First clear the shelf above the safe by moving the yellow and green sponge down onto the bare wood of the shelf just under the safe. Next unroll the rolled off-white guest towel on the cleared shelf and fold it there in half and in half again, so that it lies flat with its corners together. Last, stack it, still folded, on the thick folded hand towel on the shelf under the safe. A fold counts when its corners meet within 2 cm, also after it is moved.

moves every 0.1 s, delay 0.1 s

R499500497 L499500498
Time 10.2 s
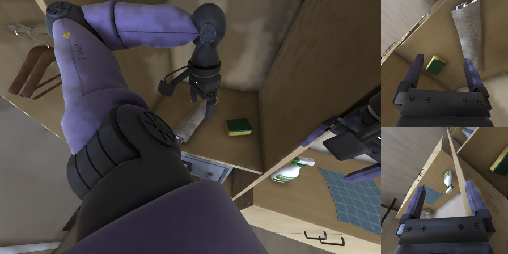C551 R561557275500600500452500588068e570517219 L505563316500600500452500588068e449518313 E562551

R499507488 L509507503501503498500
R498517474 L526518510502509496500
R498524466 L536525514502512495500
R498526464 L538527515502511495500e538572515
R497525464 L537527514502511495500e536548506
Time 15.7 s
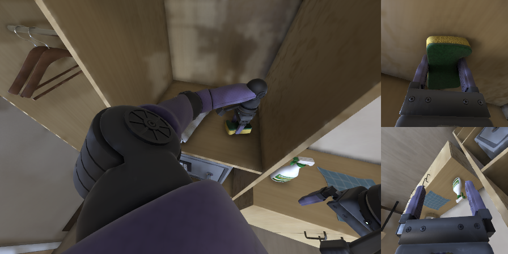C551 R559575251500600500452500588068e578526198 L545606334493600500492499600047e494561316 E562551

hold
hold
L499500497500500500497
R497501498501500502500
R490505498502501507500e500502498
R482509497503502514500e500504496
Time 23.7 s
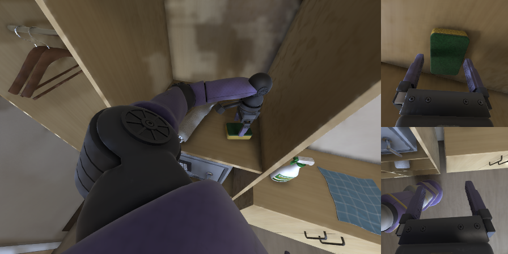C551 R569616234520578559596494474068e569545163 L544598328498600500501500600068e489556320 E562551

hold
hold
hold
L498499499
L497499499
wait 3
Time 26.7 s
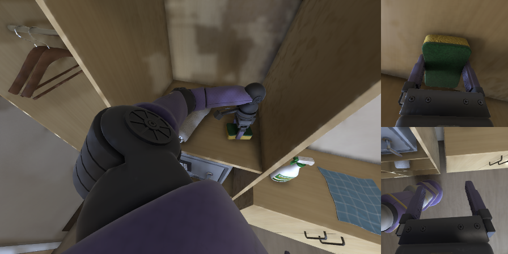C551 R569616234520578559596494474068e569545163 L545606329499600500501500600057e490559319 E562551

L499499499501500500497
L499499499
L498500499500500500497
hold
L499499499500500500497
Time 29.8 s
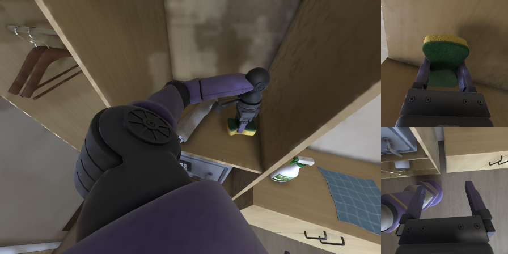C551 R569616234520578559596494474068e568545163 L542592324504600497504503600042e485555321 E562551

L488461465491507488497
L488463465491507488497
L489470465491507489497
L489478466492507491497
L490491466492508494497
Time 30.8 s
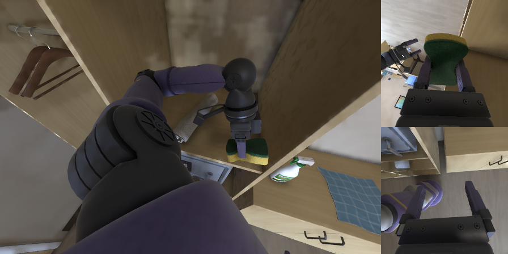C551 R570617234520578559596494474068e569545163 L532577289524591466534525591039e470550322 E562551

L492541468496511505497
L492541469496510505497
L492541470497510505497
L491540471497510504497
L488540476498509503497
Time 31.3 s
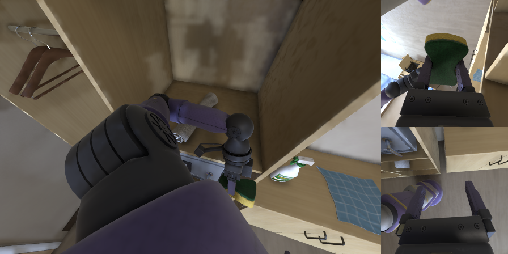C551 R570617234520578559596494474068e569545163 L528601272506589456549536579038e475565317 E562551

L486540482500508502497
L482539489503507500497
L478538497505505499497
L474538505507503497497
L471538511510501495497
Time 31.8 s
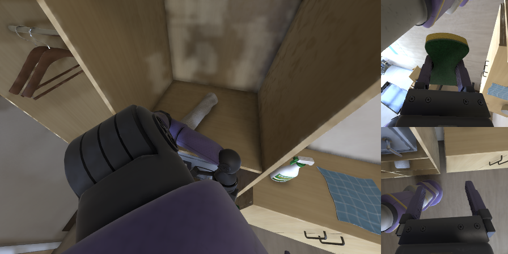C551 R570617234520578559596494474068e569545163 L520624263497590457559536572038e472574310 E562551

L469537515511501494497
L469537517511501493497
L469537517512500493497
L469537517512500493497
L469537516512500493497
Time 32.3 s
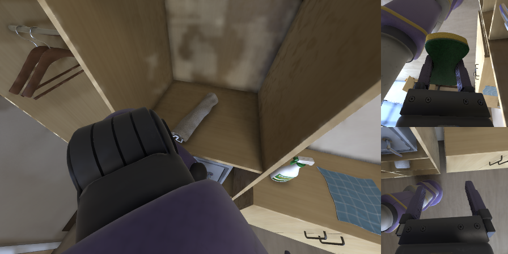C551 R570617234520578559596494474068e569545163 L504645271508597476563514576037e459571308 E562551

L469536516512500493497
L469536517512501494497
L470536517512501494497
L471536517512500493497
L471534515511500493497
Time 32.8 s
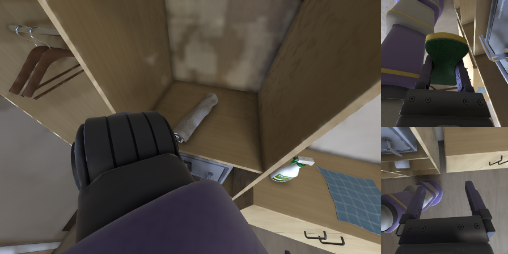C551 R570617235520578559596494474068e569545164 L487667280520598497564489576037e451574299 E562551

L479521508507500496497
L491506502503500499497
L500500501501500500497
L502500501500500500497
L500500500500500500497
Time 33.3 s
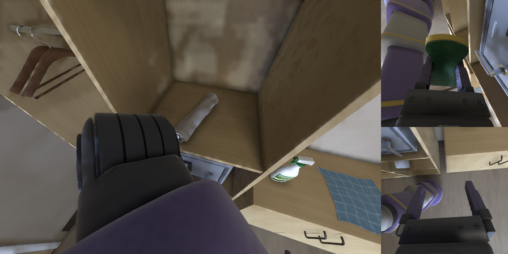C551 R570617235520578559596494474068e570545164 L479676285526596507564477574036e447579289 E562551

L499499500501500500497
L499500499501500500497
R499502499e500504500 L499503499500500500497e500504500
R499507499e500508500 L500507500500500500497e499507500
R499511499e500513499 L500511500500500500497e499511500
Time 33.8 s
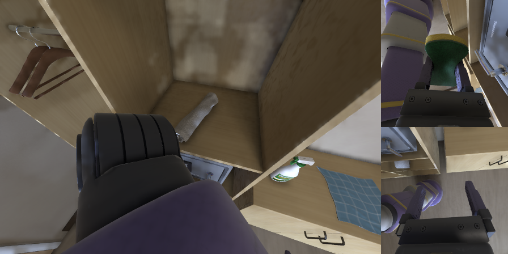C551 R570617235520578559596494474068e570545164 L479677285526596507564477574036e447579288 E562551

R499515500e499517499 L499515499500500500497e499515499
R499519500e499520500 L499518499500500500497e499519499
R499522499e500522500 L499522500500500500497e501522498
R499525499e499525501 L499526500500500500497e503525495
R499523499e500523500 L499523499500499500497e501522496
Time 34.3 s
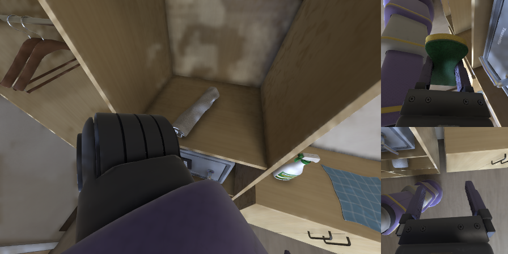C551 R570617235520578559596494474068e569546163 L479677285526596507564477573036e447579287 E562551

R499520499e500521500 L499520499500500500497e500521499
R499519500e500521500 L499520499500500500497e500520500
R499520500e500521500 L499520500500500500497e500520500
R499519499e500520499 L499519500500500500497e499519500
R499519499e500520499 L499519499500500500497e500520500
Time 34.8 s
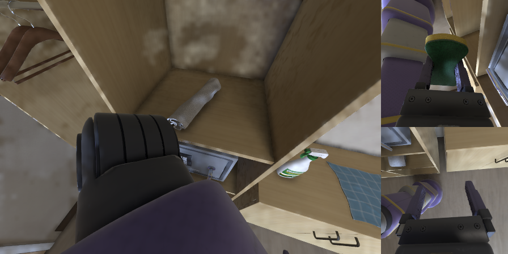C551 R570618235520578559596494474068e569547163 L478678285525596507564478574035e447580286 E562551

R499519499e500520499 L500519499500500499497e500519500
R499520499e500521500 L500520500500500499497e500520499
R499519500e500521500 L499519500500500500497e499520500
R499519500e500521500 L499520499500500500497e500520500
R499519499e500520499 L499519499500500500497e500520500
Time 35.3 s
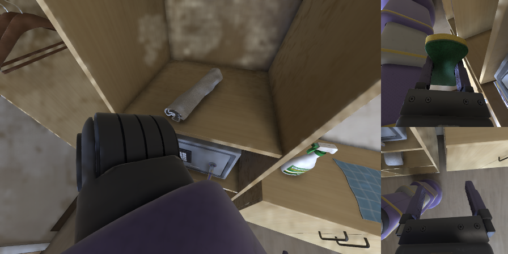C551 R570618234520578559596494474068e568548163 L478678285526596507564477574035e446581285 E562551

R499520499e500521499 L499519499500500500497e500520500
R499521500e500522500 L499521500500500500497e501521499
R499519499e500520500 L499520500500500500497e500520500
R499518499e500520499 L499518500501500500497e499519501
R499520500e500522500 L499520500501500500497e500521499
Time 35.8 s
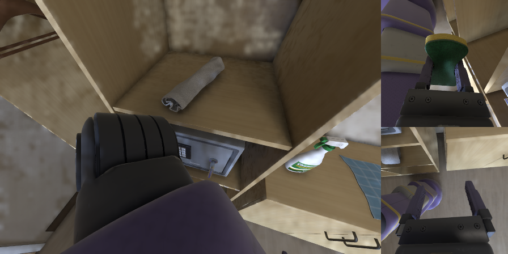C551 R569618234520578559596494474068e568548162 L477678284526596507564478574035e446580284 E562551

R499520500e500522500 L499520500500500500497e501521499
R499518500e500520499 L500518499500500500497e500519500
R499519499e500520500 L500519499500500500497e501520499
R499519499e500520500 L499520500500500500497e501520499
R499518499e500520499 L499518500500500500497e500519500
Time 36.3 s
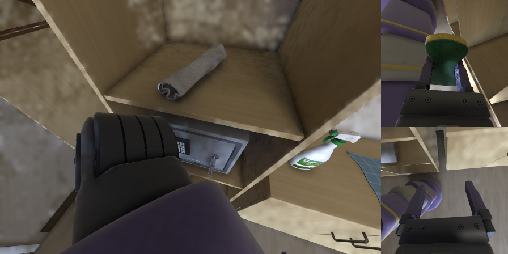C551 R568618234520578559596494474068e567548161 L477678284526596507564477574035e445580284 E562551

R499518500e500520499 L499518500500500500497e499518500
R500517500e500520499 L499517500500500500497e499518501
R500513499e499517497 L499514499500500500497e497515503
R499508499e499513497 L500509499500500500497e497511502
R499504500e499507499 L500504500500500499497e499505500
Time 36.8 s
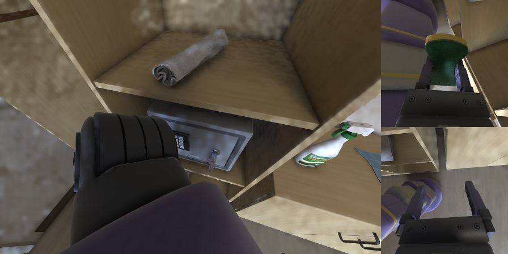C551 R568617233520578559597494474068e566548160 L476677283526596507564478574035e444579283 E562551

L500501500500500499497e500502499
L499501500500500500497
L499501499500500500497
L499500499500500500497
L500500500500500500497
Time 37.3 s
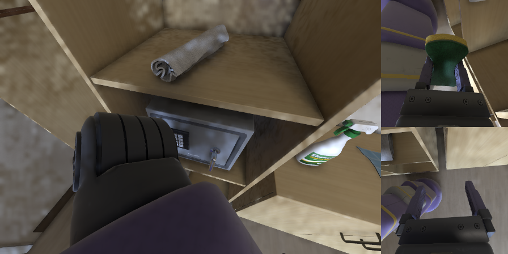C551 R567616233520578559596494474068e565548159 L476676283526596507564477574035e443579283 E562551

R499501499 L500501500500500500497
R499504499e500505500 L499504499500500500497e500504499
R499509500e500510500 L499508499500500500497e500509499
R499513500e500515499 L499513500500500500497e500513500
R499517499e500519499 L499517500500500500497e500517500
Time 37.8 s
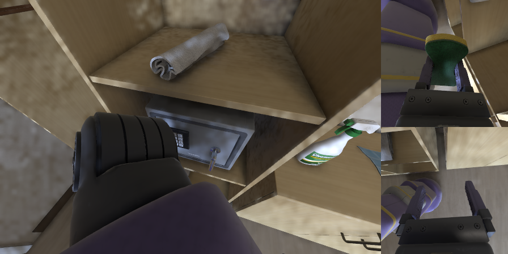C551 R567617233520578559596494474068e565549159 L476676283526596507564477574035e443579283 E562551

R499521499e500522499 L499521499500500500497e501521499
R499524500e500524500 L499524499500500500497e503523497
R499524500e500524501 L499524500500500500497e504523497
R499521500e500522500 L500521500500500500497e502521498
R499519499e500521499 L499519500500500500497e501520500
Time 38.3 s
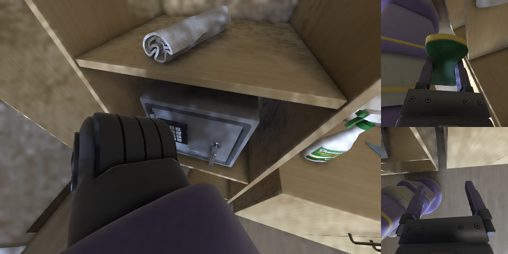C551 R566618232520578559597494474068e564550159 L474678282526596507564478574035e443580281 E562551

R499519499e500520499 L499519499500500500497e501519500
R499518500e501520500 L499519499500500500497e501519500
R499519500e501520500 L499519500500500500497e501519499
R499519500e501520500 L499519500500500500497e501519499
R499518499e501520500 L499518499500500500497e500518500
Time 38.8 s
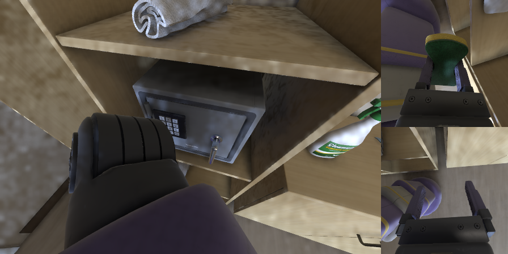C551 R565618232520578559596494474068e563551157 L473678282526596507564478574035e442580280 E562551

R500519499e501521499 L500519499501500500497e501519500
R500519500e501521500 L499519500501500500497e501519500
R499518500e501520500 L499518500500500500497e500518500
R499519499e501521500 L499519500500500500497e501519499
R499519499e500521499 L500519500500500500497e501519500
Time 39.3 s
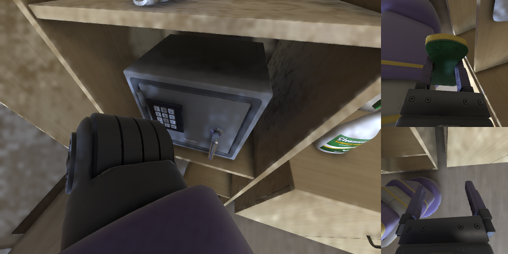C551 R563618231520578559596494474068e561551156 L471677281525596507564478574035e441579279 E562551

R499520499e501521500 L500520500500500500497e501520500
R499520500e501522500 L499520500500500500497e501520500
R499519500e501522500 L499520500500500499497e501520500
R499520500e501522500 L500520499500500499497e502520499
R500519500e501521500 L500519499500500500497e502519499
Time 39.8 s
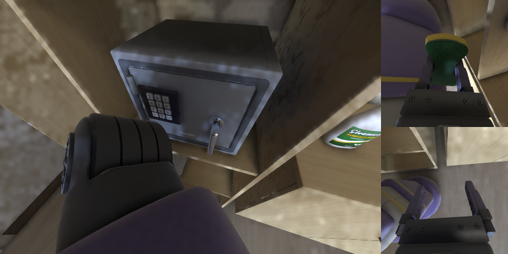C551 R561618230520578559596494474068e560553155 L469677280525596507564478574035e439580277 E562551

R500519500e501520500 L499519500500500500497e501519499
R499519499e501521499 L499520500500500500497e501520499
R499520499e500522499 L500521500500500500497e502521499
R499520500e500522499 L500520500500500500497e502520500
R499517500e500520499 L500516500500500500497e500517501
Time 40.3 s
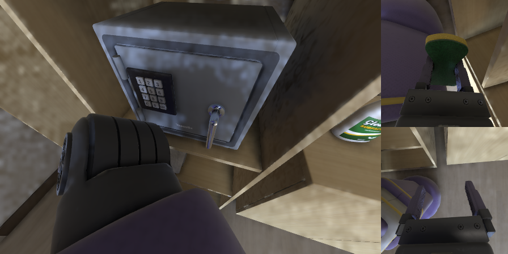C551 R559618228520578559597494474068e558552153 L467677278525596507564478574035e438578275 E562551

R500512500e500517498 L500512500500500499497e497514502
R500507500e500512498 L500508500500500499497e498510501
Re499505499 L500504500501500500497e500505500
L500501500501500500497e501501500
L500500500500500500497e501500500
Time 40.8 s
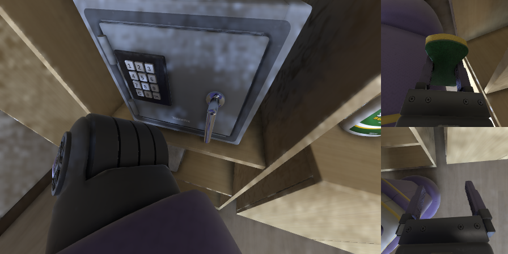C551 R557615227520578559596494474068e555551151 L465675278526596507564477574035e435577274 E562551

L499500500500500500497
L499500500500500500497
L499500499500500500497
L501500500500500500497
L505499500500501501497
